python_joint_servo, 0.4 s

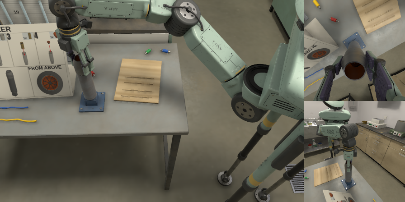R joints 19 120 -92 59 -63 104 138, 809 139 224, -1 0 -100, -100 10 1, 53. Torso joints 593. Base. Camera 327 598 859, 24 -54 -81, -90 -43 1
arm.servo_j([0.338, 2.096, -1.610, 1.028, -1.092, 1.808, 2.407])
arm.gripper.move(0.053)
torso.move(0.593)
base.move(0.000, 0.000, 0.000)

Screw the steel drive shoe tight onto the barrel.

arm.servo_j([0.338, 2.121, -1.655, 1.030, -1.053, 1.782, 2.802])
arm.gripper.move(0.068)
